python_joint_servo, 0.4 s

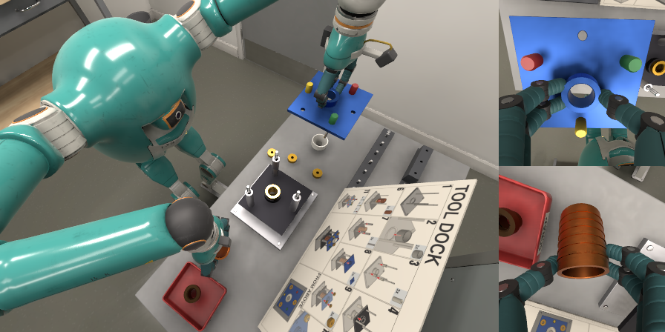R joints 142 71 -109 109 112 -74 -58, 492 -186 77, -1 0 -100, -45 89 0, 45, tips 0 -31 145, 12 32 146, -12 31 146. L joints 140 69 -79 86 -66 107 -38, 521 201 258, 0 0 -100, 0 -100 0, 34, tips 0 26 145, 12 -25 146, -12 -24 146. Torso joints 364. Base. Camera 626 -185 634, -32 34 -88, 79 61 -6
right.servo_j([2.470, 1.242, -1.896, 1.899, 1.949, -1.292, -1.014])
right.gripper.move(0.045)
right.move_thumb(0.000, -0.031, 0.145)
right.move_index(0.012, 0.032, 0.146)
right.move_middle(-0.012, 0.031, 0.146)
left.servo_j([2.441, 1.201, -1.385, 1.507, -1.147, 1.868, -0.668])
left.gripper.move(0.034)
left.move_thumb(0.000, 0.026, 0.145)
left.move_index(0.012, -0.025, 0.146)
left.move_middle(-0.012, -0.024, 0.146)
torso.move(0.364)
base.move(0.000, 0.000, 0.000)

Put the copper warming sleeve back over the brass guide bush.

right.servo_j([2.471, 1.470, -1.906, 2.222, 1.502, -0.953, -0.739])
right.gripper.move(0.031)
right.move_thumb(0.000, 0.004, 0.129)
right.move_index(0.012, 0.002, 0.137)
right.move_middle(-0.012, 0.003, 0.137)
left.servo_j([2.445, 1.201, -1.384, 1.506, -1.147, 1.871, -0.667])
left.gripper.move(0.019)
left.move_thumb(0.000, -0.013, 0.124)
left.move_index(0.012, 0.007, 0.132)
left.move_middle(-0.012, 0.005, 0.134)
